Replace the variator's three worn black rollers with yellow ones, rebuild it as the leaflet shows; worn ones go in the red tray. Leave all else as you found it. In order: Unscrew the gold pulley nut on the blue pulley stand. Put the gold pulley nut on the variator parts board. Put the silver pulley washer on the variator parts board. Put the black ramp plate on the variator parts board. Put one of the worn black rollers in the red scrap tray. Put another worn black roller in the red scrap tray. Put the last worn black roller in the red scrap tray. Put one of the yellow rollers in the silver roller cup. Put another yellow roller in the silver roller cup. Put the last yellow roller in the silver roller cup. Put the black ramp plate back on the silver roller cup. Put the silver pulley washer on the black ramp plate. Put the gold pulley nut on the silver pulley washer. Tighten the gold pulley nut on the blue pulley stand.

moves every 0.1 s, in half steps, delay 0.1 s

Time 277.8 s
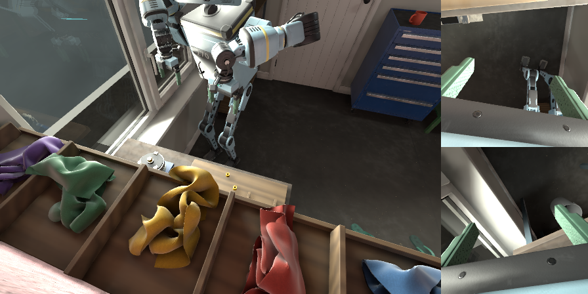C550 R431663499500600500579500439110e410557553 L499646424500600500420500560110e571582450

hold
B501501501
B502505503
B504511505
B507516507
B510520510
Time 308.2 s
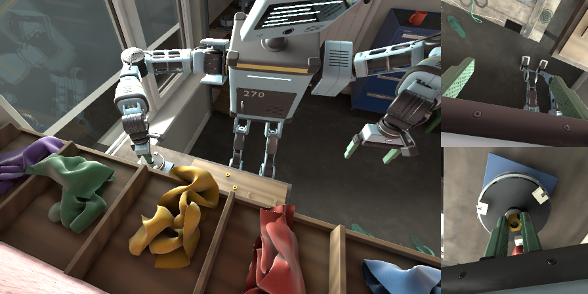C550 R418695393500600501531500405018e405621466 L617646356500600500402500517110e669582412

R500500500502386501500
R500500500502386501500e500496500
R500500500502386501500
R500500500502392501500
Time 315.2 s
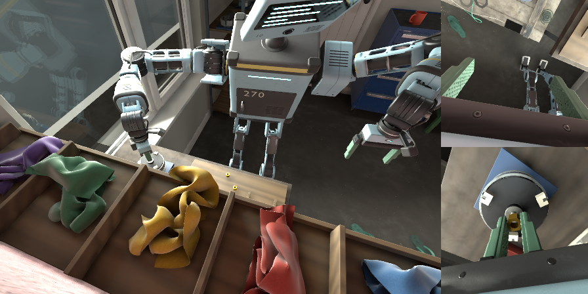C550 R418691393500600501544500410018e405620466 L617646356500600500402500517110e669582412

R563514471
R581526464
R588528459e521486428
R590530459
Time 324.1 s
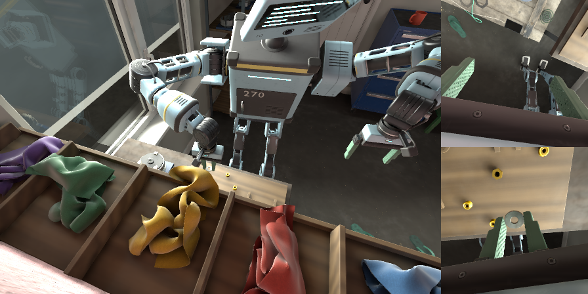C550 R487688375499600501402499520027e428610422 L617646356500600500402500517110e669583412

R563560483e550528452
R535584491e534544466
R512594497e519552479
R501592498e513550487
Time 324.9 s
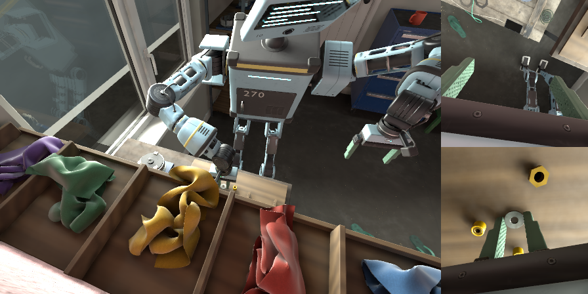C550 R499718372500600501402499520027e442626408 L617646356500600500402500517110e669582412

hold
hold
R500500500
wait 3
R500500500500500500515
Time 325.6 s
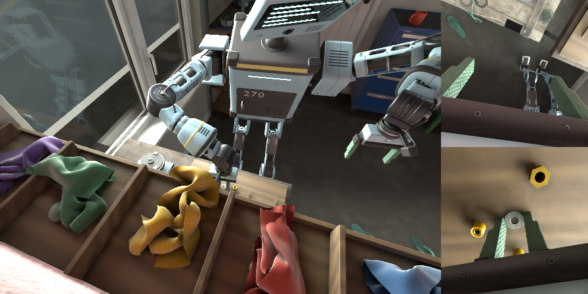C550 R499718372500600501402499520027e442626407 L617646356500600500402500517110e669582412

hold
hold
hold
hold
R498480499
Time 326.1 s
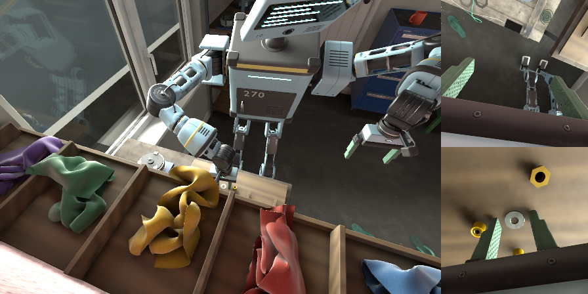C550 R499718372500600501402500520042e442626407 L617646356500600500402500517110e669582412

R498454499
R497424500
R498404503
R484400505e475442526
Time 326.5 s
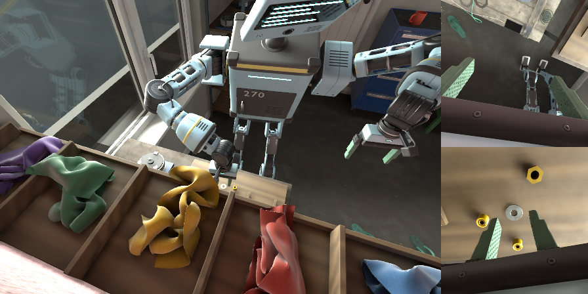C550 R498709372500600501402500520042e440621409 L617646356500600500402500517110e669582412

R461408511e463448537
R432436516e447464552
R407470522
R395490525
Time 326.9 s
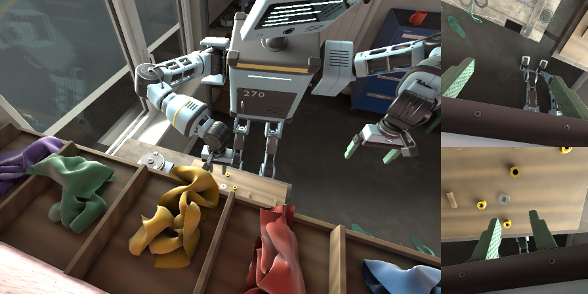C550 R490690374500600500402500520042e432611417 L617646356500600500402500517110e669582412

R392496525
R394500526
R394500526e450510578
R395500525e456506580
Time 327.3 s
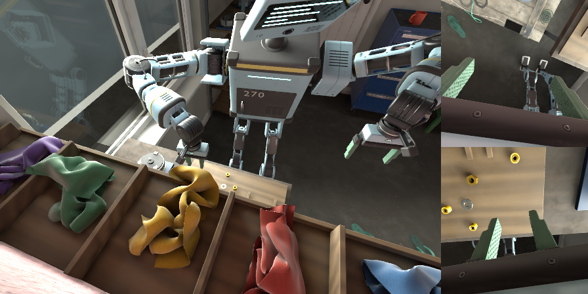C550 R467688380500600501402500520042e418613434 L617646356500600500402500517110e669582412

R394500526
R394498526
R395504527
R395500525
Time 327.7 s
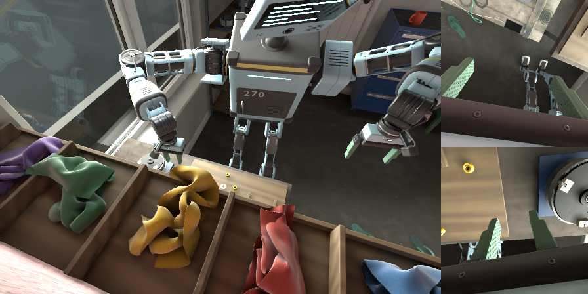C550 R445688386501600501402500520042e409615451 L617646356500600500402500517110e669582412

R395500525
R410508521
R430516519
R457514510
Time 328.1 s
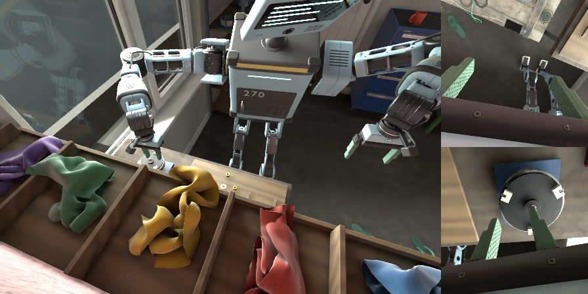C550 R423689391501600501402501520042e406620464 L617646356500600500402500517110e669582412

hold
hold
hold
hold
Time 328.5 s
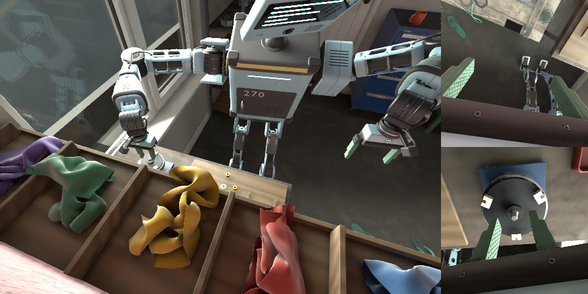C550 R418691393500600501402500520042e405621466 L617646356500600500402500517110e669582412

hold
R500512503
R501524506
R501528506
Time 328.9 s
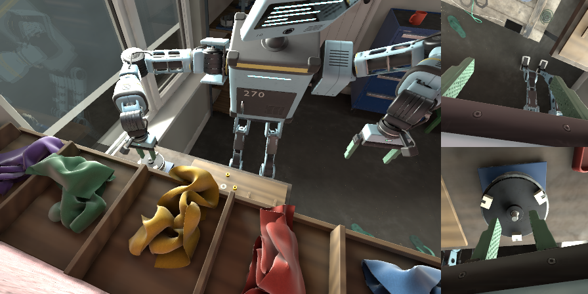C550 R418692393500600501402500520042e405621466 L617646356500600500402500517110e669582412

R499524502e501498493
R500524500
R500522500
R500514500
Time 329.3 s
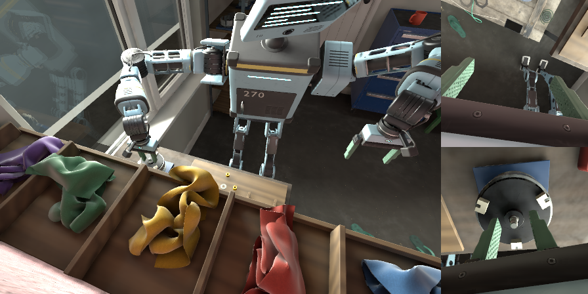C550 R418698393500600501402500520042e405621466 L617646356500600500402500517110e669583412

hold
hold
hold
R499500502500500500479
hold
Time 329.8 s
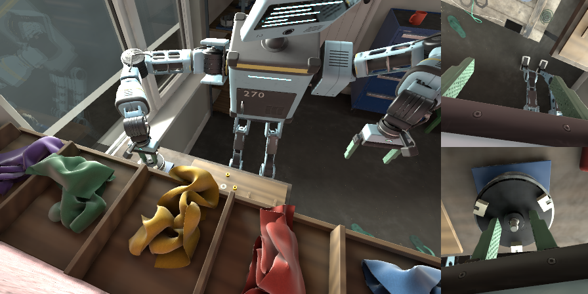C550 R418699393500600501402500520042e405622465 L617646356500600500402500517110e669583412

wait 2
R500500500
hold
R500494500
R500480500
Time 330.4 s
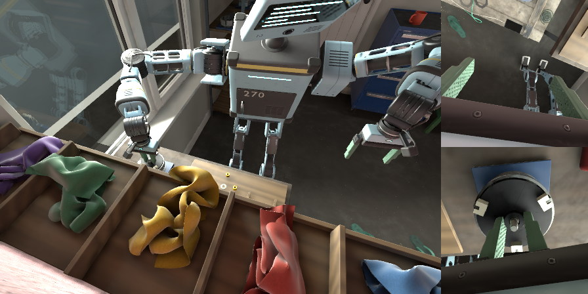C550 R418699394500600501402500520027e405622465 L617646356500600500402500517110e669583412

R500468500
R500464500
R503464500
R508466499
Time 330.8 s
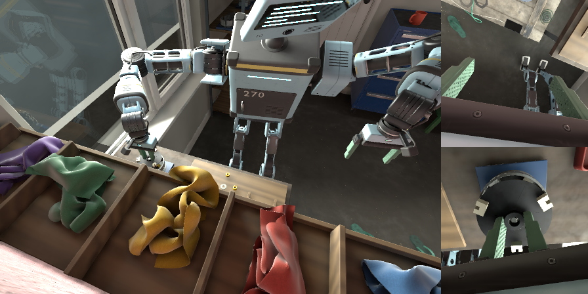C550 R418693394500600501402500520027e405621467 L617646356500600500402500517110e669583412

R528474494
R557486489
R582498485
R596500484e512480449
